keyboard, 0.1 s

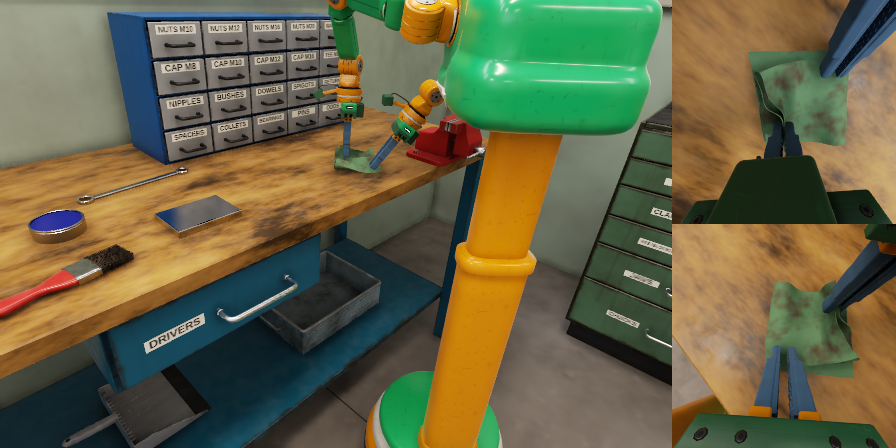R 118 393 1067, -55 83 1, 2 0 100, 8. L 43 386 1134, -1 100 -9, 3 -9 -100, 3. Camera 1293, 2 48 88, 100 -4 0

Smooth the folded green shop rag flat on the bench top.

L> f1 x3
